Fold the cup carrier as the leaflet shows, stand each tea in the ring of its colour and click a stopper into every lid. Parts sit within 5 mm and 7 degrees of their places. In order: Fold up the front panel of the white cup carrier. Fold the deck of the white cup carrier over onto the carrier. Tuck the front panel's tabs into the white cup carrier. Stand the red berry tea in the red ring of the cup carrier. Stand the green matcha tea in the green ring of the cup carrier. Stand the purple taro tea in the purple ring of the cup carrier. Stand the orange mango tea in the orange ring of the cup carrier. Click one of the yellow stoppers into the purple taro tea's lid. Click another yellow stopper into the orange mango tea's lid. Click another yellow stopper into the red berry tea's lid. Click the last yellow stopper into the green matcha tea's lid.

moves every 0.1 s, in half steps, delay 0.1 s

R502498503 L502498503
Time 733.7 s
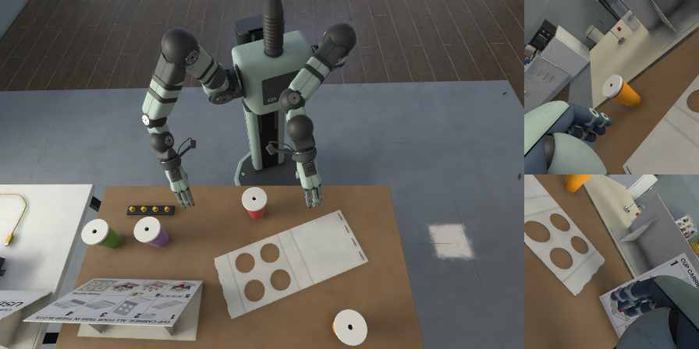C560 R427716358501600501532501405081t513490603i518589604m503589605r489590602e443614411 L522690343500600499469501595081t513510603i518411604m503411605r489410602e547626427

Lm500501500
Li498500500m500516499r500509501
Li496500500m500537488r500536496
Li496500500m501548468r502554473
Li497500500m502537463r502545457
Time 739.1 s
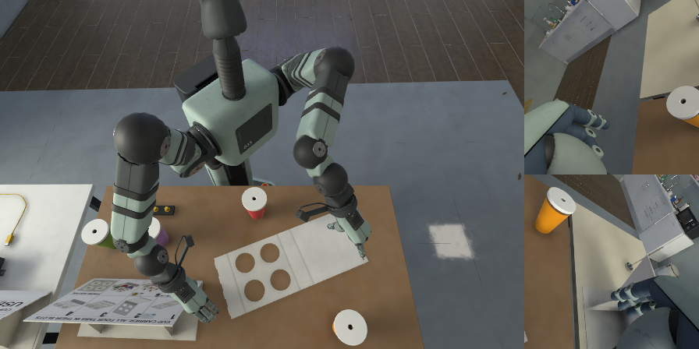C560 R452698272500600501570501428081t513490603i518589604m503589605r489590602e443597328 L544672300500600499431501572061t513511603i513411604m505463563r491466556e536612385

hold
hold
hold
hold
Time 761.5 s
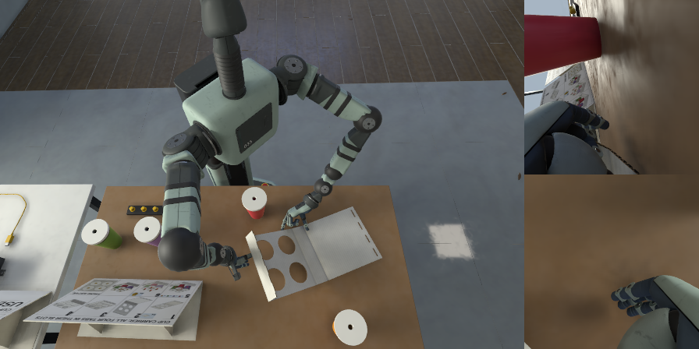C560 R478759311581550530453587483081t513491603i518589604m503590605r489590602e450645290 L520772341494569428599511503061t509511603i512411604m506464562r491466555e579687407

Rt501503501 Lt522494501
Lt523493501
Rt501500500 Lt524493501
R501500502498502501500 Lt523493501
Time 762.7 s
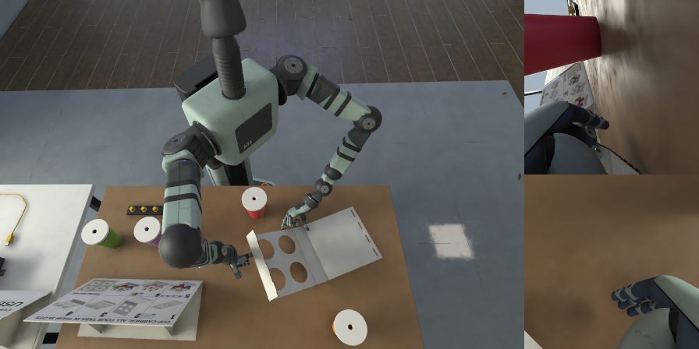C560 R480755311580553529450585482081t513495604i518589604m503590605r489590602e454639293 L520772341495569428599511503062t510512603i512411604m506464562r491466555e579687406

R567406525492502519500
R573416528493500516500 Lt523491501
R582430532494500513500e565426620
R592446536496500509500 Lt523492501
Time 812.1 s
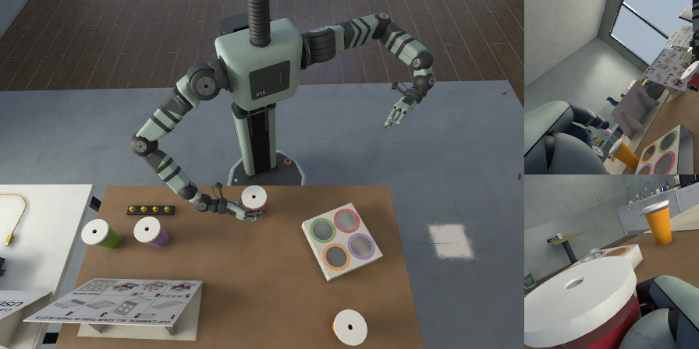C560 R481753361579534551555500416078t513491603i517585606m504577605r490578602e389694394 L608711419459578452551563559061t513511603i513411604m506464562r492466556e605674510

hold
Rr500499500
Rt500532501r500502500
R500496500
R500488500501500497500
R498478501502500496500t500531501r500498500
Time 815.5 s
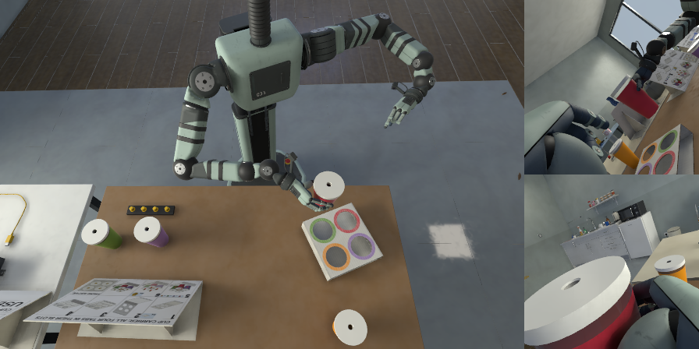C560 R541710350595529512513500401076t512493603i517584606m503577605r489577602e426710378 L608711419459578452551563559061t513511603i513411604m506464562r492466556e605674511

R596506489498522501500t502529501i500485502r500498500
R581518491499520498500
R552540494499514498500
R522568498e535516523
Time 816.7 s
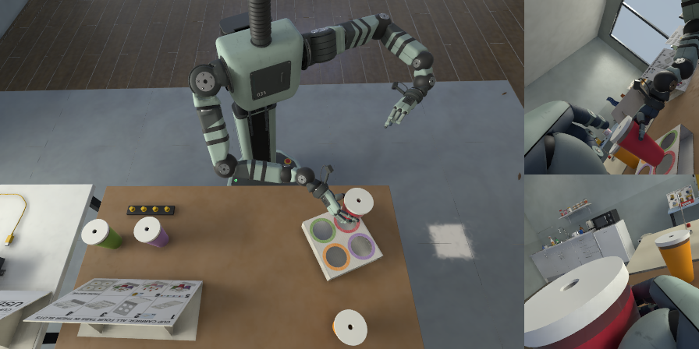C560 R568732345595529493493500400076t512492603i517585606m503577605r489577602e455718384 L608711419459578452551563559061t513511603i513411604m506464562r492466556e605675511

hold
hold
R496494500
hold
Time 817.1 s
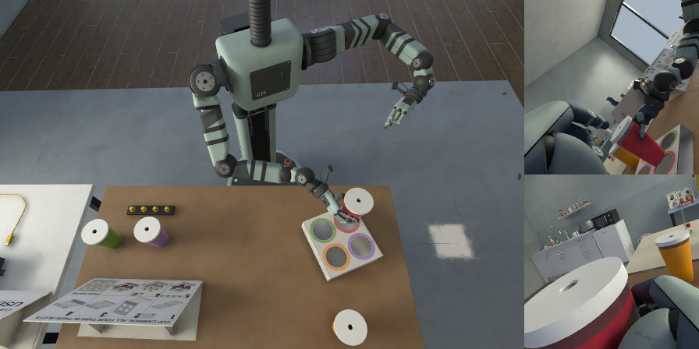C560 R568732345595529493493500400076t511492603i517584606m503577606r489577602e455718384 L608711419459578452551563559061t513511603i513411604m506464562r492466556e605675511

hold
hold
R496504498501500497500
R496514493503500493500
R495520491505500492500
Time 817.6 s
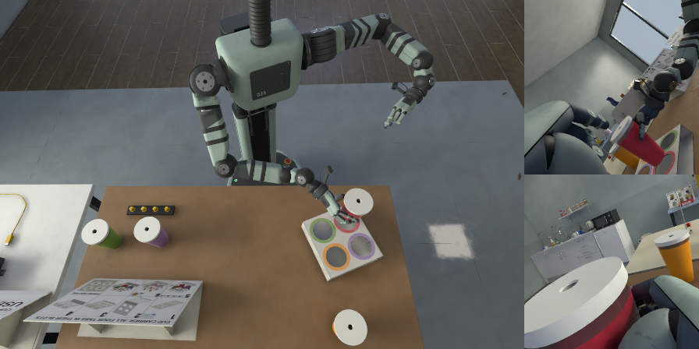C560 R568733345596528493492500400076t511492603i517584606m503576606r489577602e455718384 L608711419459578452551563559061t513511603i513411604m506464562r492466556e605674511

R494520494505500492500t504528502i500486502
R495528496501500495500
R496540500
R497546502
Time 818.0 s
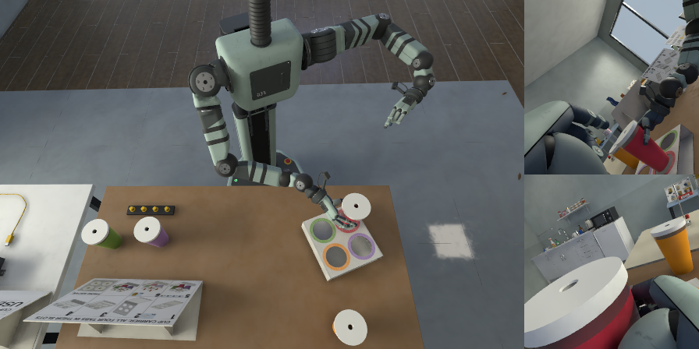C560 R568739343597524493493503400076t512492603i517584606m503576606r489577602e456719386 L608711419459578452551563559061t513511603i513411604m506464562r492466556e605674511

R497546502e517512520
R498540501
R497536502
R497526502
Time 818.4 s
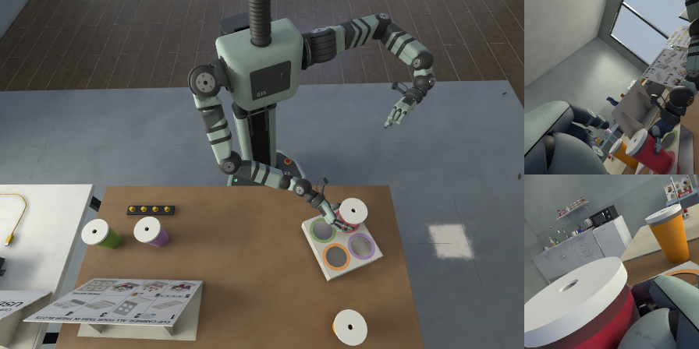C560 R568749343597524493493503400076t512492603i517584606m503576606r489577602e458721389 L608711419459578452551563559061t513511603i513411604m506464562r492466556e605674511

R496520500
R496510500
hold
hold
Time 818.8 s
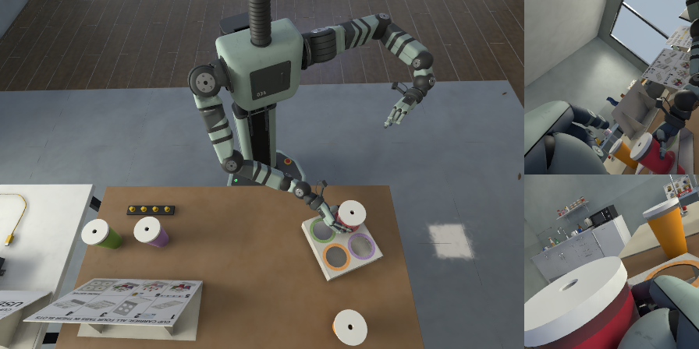C560 R568753343597524493492503400076t512492603i517584606m503576606r489577602e460722391 L608711419459578452551563559061t513511603i513411604m506464562r492466556e605674511

hold
R498498501
hold
R498500501t501520502i500490502m501491499r500500501
Rt500507501i500497501m500497500r500500501
Rt500499500i500501500m500501500r500501500
hold
Rt500499500r500501499
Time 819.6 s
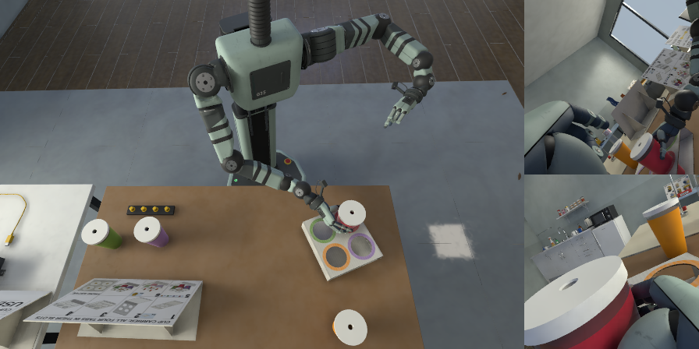C560 R568753343597524493492503400078t513491603i518585606m503578606r489577603e460722391 L608711419459578452551563559061t513511603i513411604m506464562r492466556e605674511

Rt500499500i500501500m500501500r500501500
Rt500498500i500503499m500503500r500503500
Rt500497499i500508496m500509500r500508500
Rt500496498i500515492m500515498r500515498
Rt500496498i500513493m500513497r500514497
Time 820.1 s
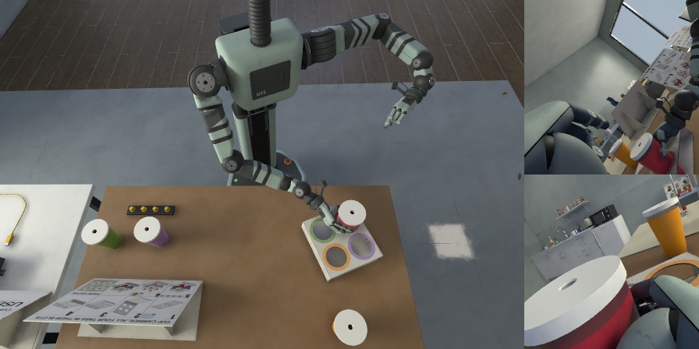C560 R568753343597524493492503400081t513485602i518588605m503582606r489581603e460722391 L608711419459578452551563559061t513511603i513411604m506464562r492466556e605674511

R498498501t500497498i500509495
Rt500500499i500504497
Rt501502500i500501498
Ri500500499
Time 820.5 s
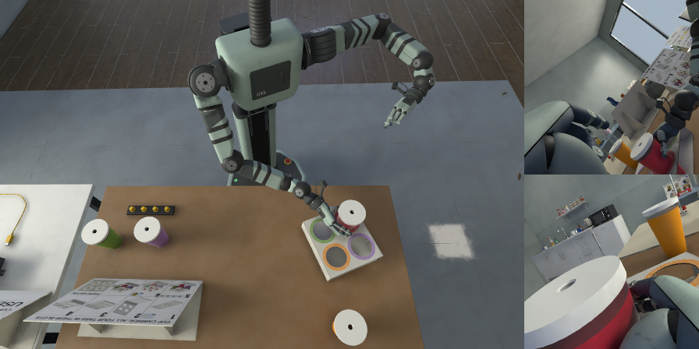C560 R568753343597524493492503400081t513481599i517597601m503594603r489595600e461722391 L608711419459578452551563559061t513511603i513411604m506464562r492466556e605674511

Rt501503501i501500500
Rt502501501i501500500
R492498502t499500500
R465494505i500501499
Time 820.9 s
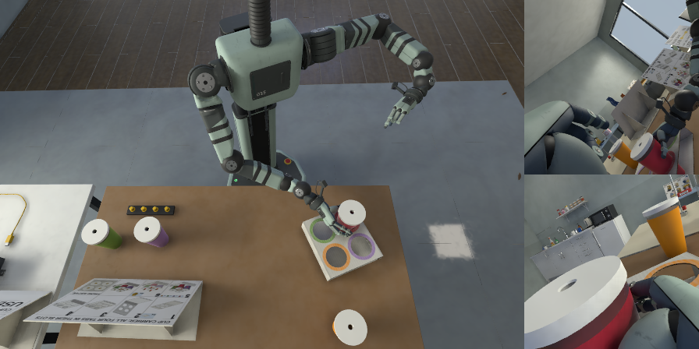C560 R568753343597524493492503400081t514485600i518595602m503595603r489595600e461722391 L608711419459578452551563559061t513511603i513411604m506464562r492466556e605674511

R435490504i500501499
R416476504e410504486
R417456506i500503498e407496486
R445426505e429484480
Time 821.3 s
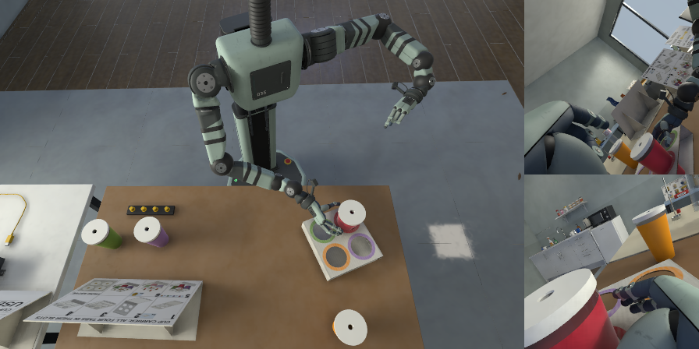C560 R557751344597524493492503400081t513484600i518592603m503595603r489595600e448723389 L608711419459578452551563559061t513511603i513411604m506464562r492466556e605674511

R473400502e456474473
R487388501e470472469
R480396502500500500500e470472474
R454418505500506500500i500504498e458480485
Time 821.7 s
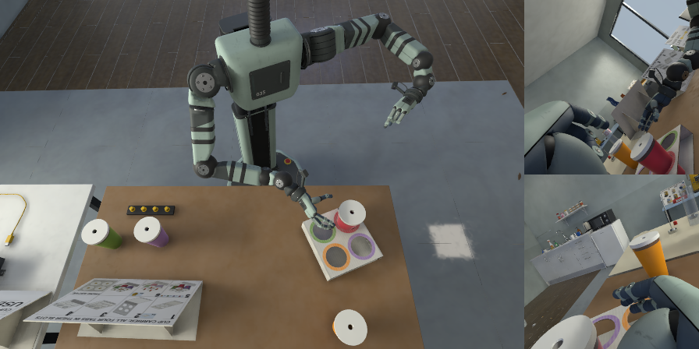C560 R549735345597524493492503400081t513484600i518592603m503595603r489595600e436718384 L608711419459578452551563559061t513511603i513411604m506464562r492466556e605674510

R421448508501514502500r501501499e442488500
R389476509502520503500i500504497m500501499e423492516
R369490511504522502500i500502498e410490529
R362498511504524502500t500499499i500503498e406488538
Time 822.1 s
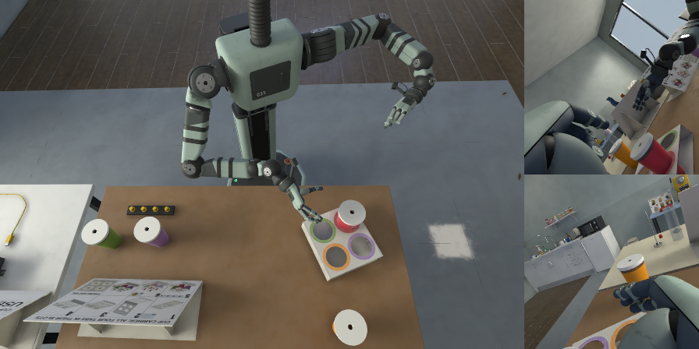C560 R534720346595526485484503401081t513484600i518593602m503595603r490596599e424715384 L608711419459578452551563559061t513511603i513411604m506464562r492466556e605674511

R359500510502524503500t500499500i500502498e411482542
R358500508501526502500t500499499i500504497m500501499r500501500e411474542
R360502507501526502500t500499500i500503498e414464543
R362502496502524503500i500505497r500501499e417446536
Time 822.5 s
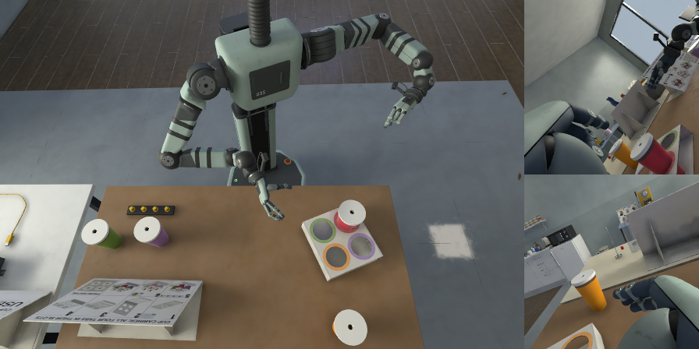C560 R505720348591529470467505406081t513483600i517592603m503596602r490596599e404711392 L608711419459578452551563559061t513511603i513411604m506464562r492466556e605674510

R362500485502524503500i500504498
R358500473502526503500t500499499i501506496m500501499r500501499
R351500470502526503500t500501500i500502498m500500501r500500501
R343500480502524503500t500499499i500506497m500501500r500501500
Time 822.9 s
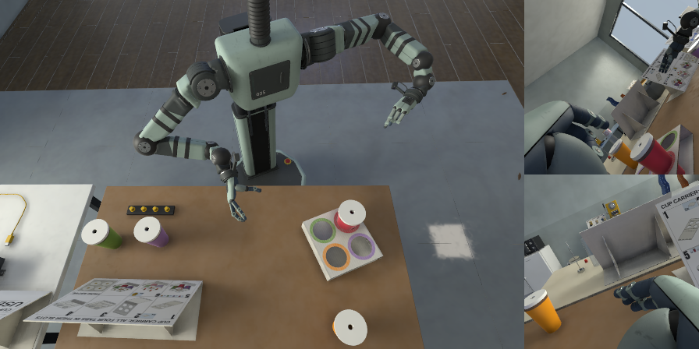C560 R476720345583532455451506413081t513483600i517594602m503597601r490597598e387695398 L608711419459578452551563559061t513511603i513411604m506464562r492466556e605674510

R338500495502524503500i500502498r499500500
R341498514502524503500t500498499i500506496m500501499r500501499
R348498531502526503500t500500501i500500499m501500500r500499500
R363498540502526503500t500498499i500505497m500501499r500502499
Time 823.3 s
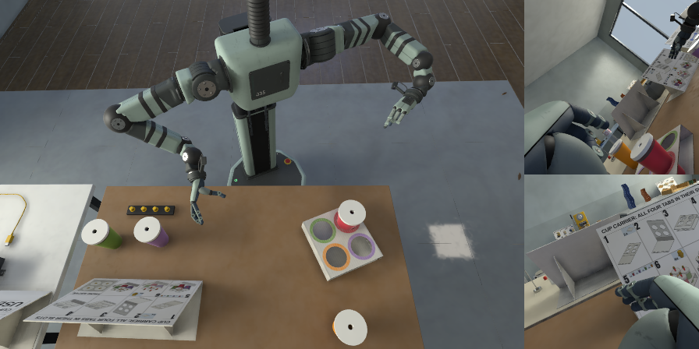C560 R443720343574535442437506423081t513482599i517596601m503598601r489598598e376668404 L607711419459578452551563559061t513511603i513411604m506464562r492466556e605674510

R375500545502524503500t500501500i500501498m501500500r499500500
R380500542503524505500t500498499i501506496m500502499r500502499e498454520
R380500533503524505500t500499500i501504497m500501500r500500499e495456534
R374498520502524503500t500498499i501504497m500502499r500502499e493454546
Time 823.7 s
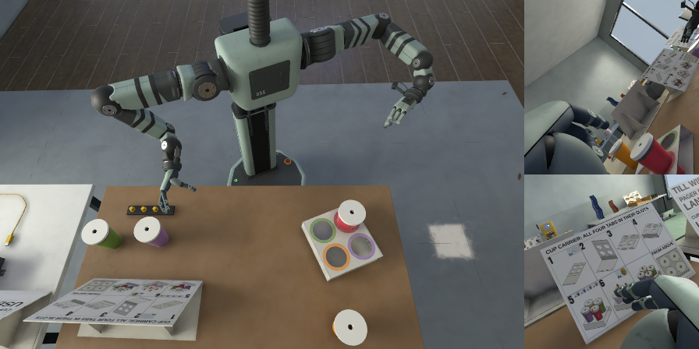C560 R416720352561538431424505435081t513482599i517596601m504598600r489599597e375654408 L608711419459578452551563559061t513511603i513411604m506464562r492466556e605674510

R366500513502524503500t500501500m500499500r500499500e494458555
R362500511502526503500t498499499i500504497m500501499r500502499e493462562
R362500511502526503500t500501500i500503497m500499500r500499500e495468554
R362500511503526505500t500498499i500503497m500502499r500502499e500476535
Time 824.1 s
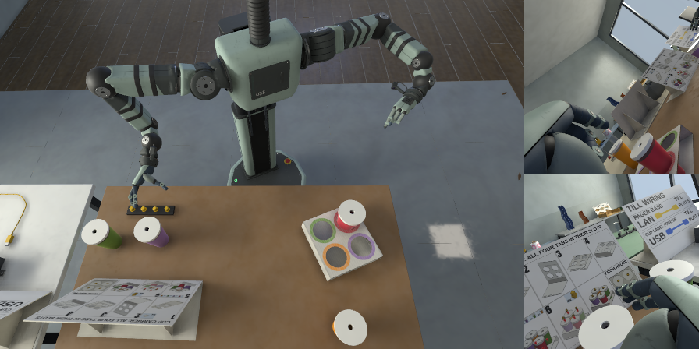C560 R388720355548540422414504449081t513481598i518597601m503599600r489599597e373645419 L607711419459578452551563559061t513511603i513411604m506464562r492466556e605674510

R362502511505524504500t501500500m500499500r500499501
R362500508505524504500t500497499i500504497m500502499r500502499
R362500508503526505500t500501500i500503497m500499500r500499501
R366506506502526503500t500498498i500504496m500502499r500502498
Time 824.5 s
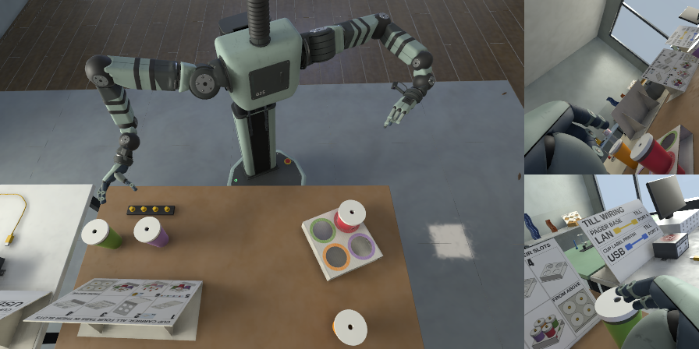C560 R359720357533543416406502465081t513480598i518597601m503599599r489600597e373641424 L607711419459578452551563559061t513511603i513411604m506464562r492466556e605674510

R378516503502524503500
R417542494502516503500e492546472
R460564487501508502500e494560459
R490550487
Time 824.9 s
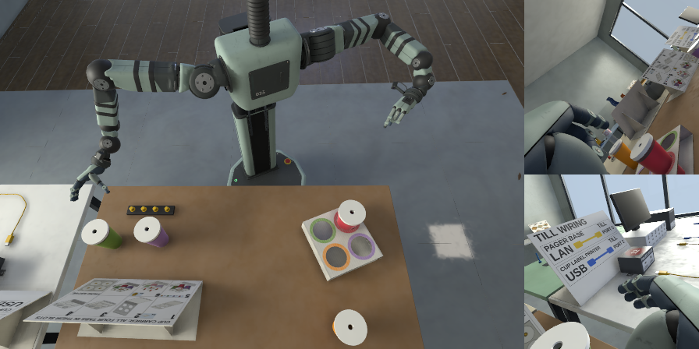C560 R334724358518545412402500480081t513478596i518600597m503601598r489601595e372646422 L607711419459578452551563559061t513511603i513411604m506464562r492466556e605674510

R500520493
hold
hold
hold
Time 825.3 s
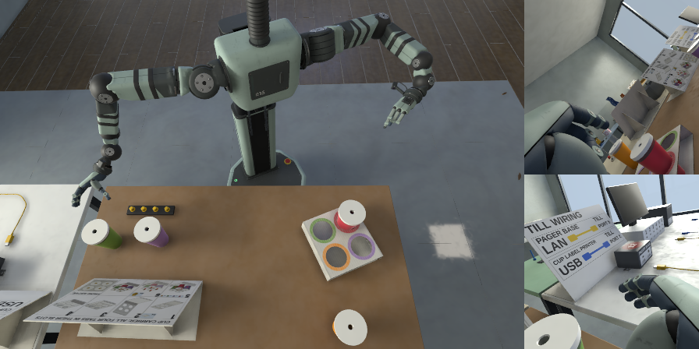C560 R332730356517545412402500481081t513478596i518601597m503601598r489602595e372652418 L607711419459578452551563559061t513511603i513411604m506464562r492466556e605674510

hold
R503500501
R503502501
hold
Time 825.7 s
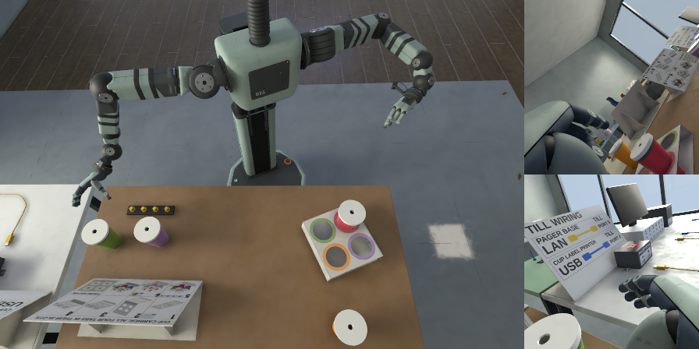C560 R333730356517545412402500481081t513478596i518601597m503601598r489602595e372652418 L607711419459578452551563559061t513511603i513411604m506464562r492466556e605674510

hold
hold
R507528477496500500500
R513556455490500499500
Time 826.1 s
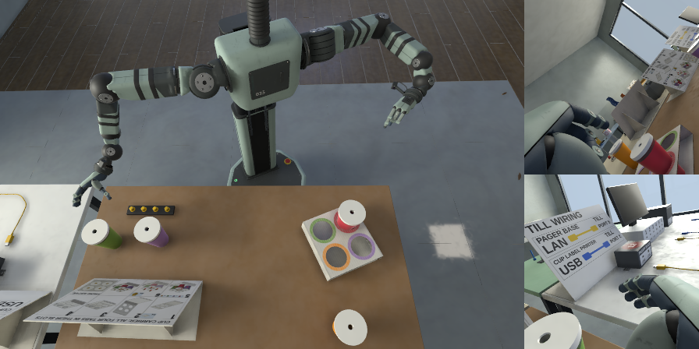C560 R333731356517545412402500481081t513478596i518601597m503601598r489602595e372652418 L607711419459578452551563559061t513511603i513411604m506464562r492466556e605674510

R516572441489500497500
R513568441489500497500t500501501i500499501m500499500r500500501
R514564442489500497500t500503502r500499501
R514556445490500499500t500501501m500499501r500500501
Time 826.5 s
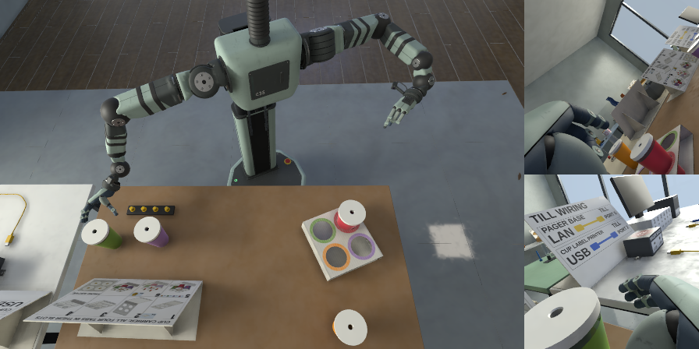C560 R335745344518537409402500481081t513478597i518601597m503601598r489602595e374668408 L607711419459578452551563559061t513511603i513411604m506464562r492466556e605674510

R513540448495502499500t500504502i500496502m500496503r500496502
R511526452497502499500t500503502i500495503r500495503
R507510465t500503502i500495503m500495503r500494503
R504504479m500495503r500496503
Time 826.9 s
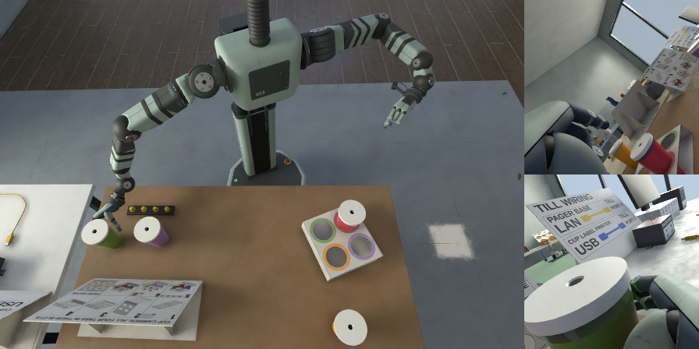C560 R338753333518534408402500481081t513482599i518597600m503597601r489598597e379680400 L607711419459578452551563559061t513511603i513411604m506464562r492466556e605674510

Rt500502501i500496503m500495503r500496503
R502498499m500495503r500496503
R501498502t500502501i500501499m500495502r500494502
Rt500503502m500495501r500494502
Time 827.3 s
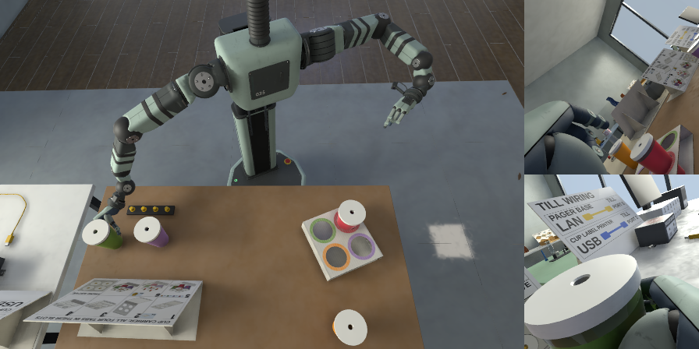C560 R338753331518534408402500481081t513484600i518595602m504592604r489594601e380681399 L607711419459578452551563559061t513511603i513411604m506464562r492466556e605674510

Rt500503502i500502498m500495500r500494501
Rt500505502m500495500r500495500
Rt500505502i500501500m500494500r500495500
Rt500505502m500494501r500495500
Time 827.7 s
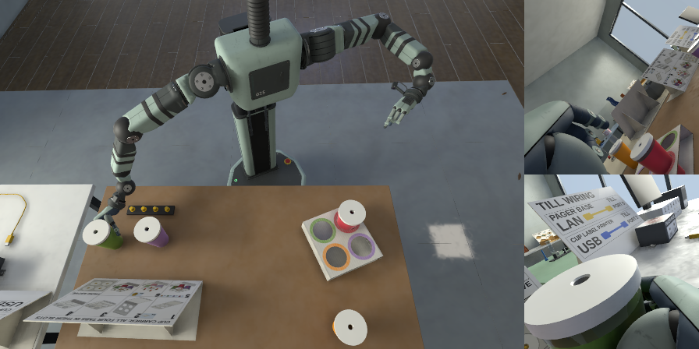C560 R338753331518534408402500481081t512488602i518596600m504585605r489585602e380681399 L607711419459578452551563559061t513511603i513411604m506464562r492466556e605674510

Rm500494500r500495500
Rt501500500i500498501m500499500r500499500
Rt500513503i500491503m500496500r500502500
Rt501528503i500484504m500492500
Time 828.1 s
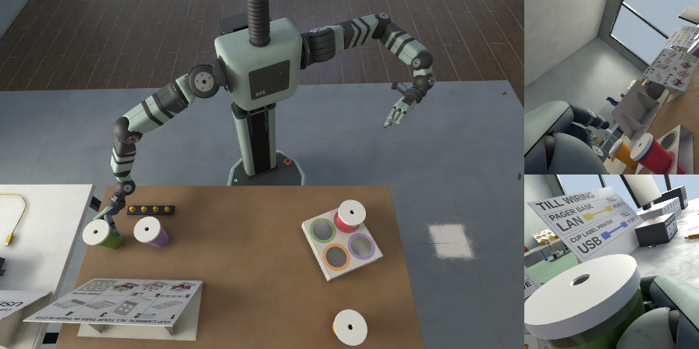C560 R338753331518534408402500481081t513489603i518596601m504583605r489582602e380681399 L607711419459578452551563559061t513511603i513411604m506464562r492466556e605674510

Rt501537502i499480505m500488500r500499500
Rm500485499r500495501
Rt501536497i500478505m500476497r500494501
hold
hold
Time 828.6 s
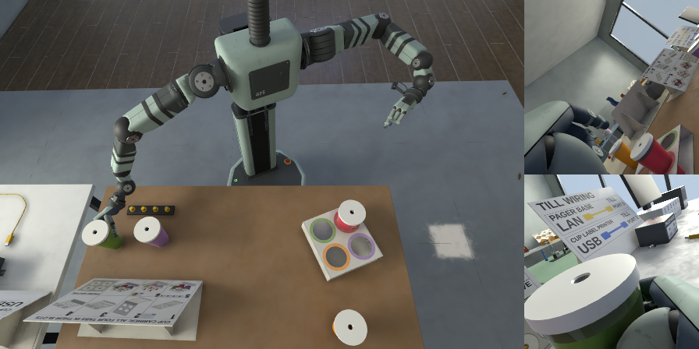C560 R338753331518534408402500481074t513498605i517587603m503583605r489583602e380681399 L607711419459578452551563559061t513511603i513411604m506464562r492466556e605674510

R501492502m500479498r500497500
R502482503497500499500
R501464502492500498500
R499448503490500499500t504540498i499482503m501481497
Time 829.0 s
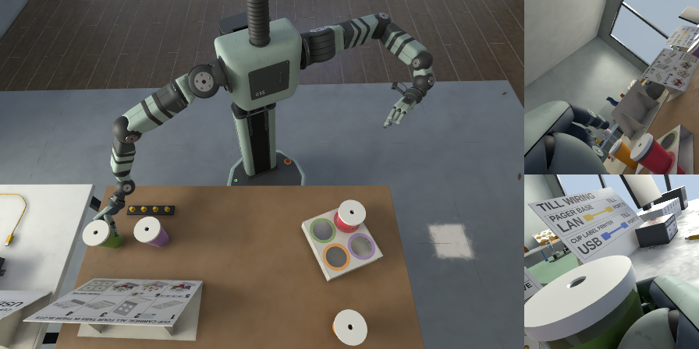C560 R338752331518533407402500481074t511496604i518585605m503580606r489580603e380680400 L607711419459578452551563559061t513511603i513411604m506464562r492466556e605674510

R499458505
R500478504497500499500
hold
hold
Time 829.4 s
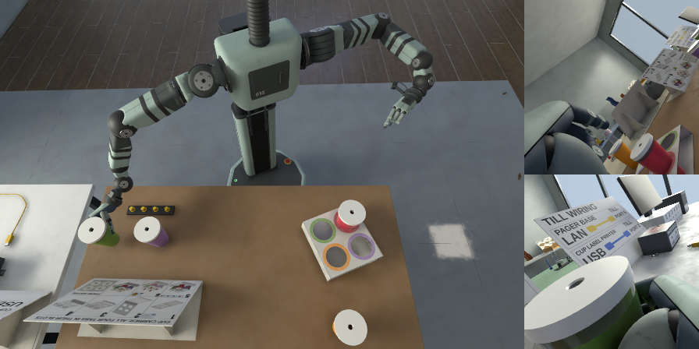C560 R338746331518530406402500482075t510496604i517586605m502580606r489580603e378676402 L607711419460578452551563559061t513511603i513411604m506464562r492466556e605674510

Rt506540498r501497500
hold
R501494506
hold
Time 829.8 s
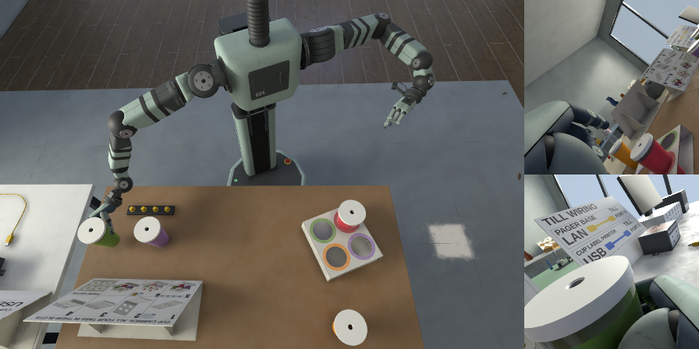C560 R338745331518529406402500481075t511496604i517586605m502580606r489580602e378676402 L607711419460578452551563559061t513511603i513411604m506464562r492466556e605674510

hold
hold
R498448504
R499402505
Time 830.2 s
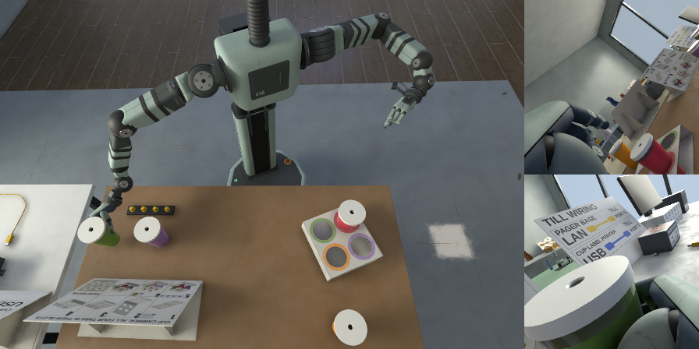C560 R338745331518529406402500481075t512496604i517586605m502580606r489580602e378675402 L607711419460578452551563559061t513511603i513411604m506464562r492466556e605674510

R498374508e465402582 Le500500500
R504378507e477414582
R509384504e489420574
R523398503500498500500
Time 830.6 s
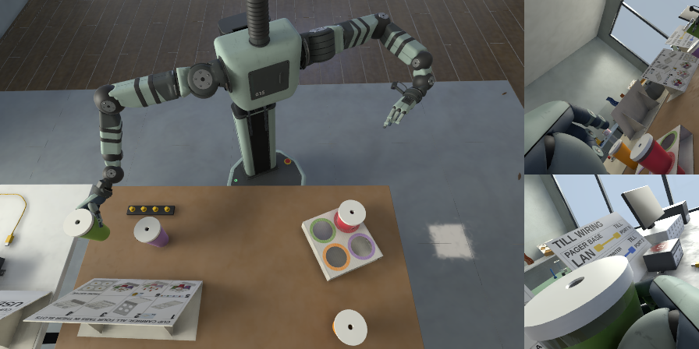C560 R338724332517529406402500482075t512495604i517586605m502580606r489580602e372658416 L607711419459578452551563559061t513511603i513411604m506464562r492466556e605674510

R554432505500490500500i500483503m502481498r500497500
R587464506500484500500
R608490505500480500500
R613494505499480498500
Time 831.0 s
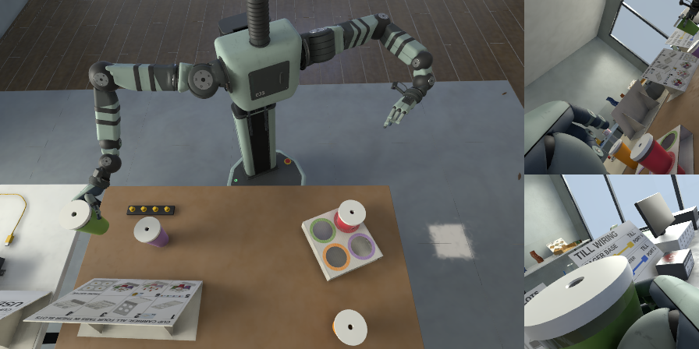C560 R349709332523530407403500476075t512496604i517586605m503580606r489580602e372647427 L607711419460578452551563559061t513511603i513411604m506464562r492466556e605675510

R614498506499480498500
R614496506498480501500e502504487
R616498507498480501500e500506481
R615498505500480500500
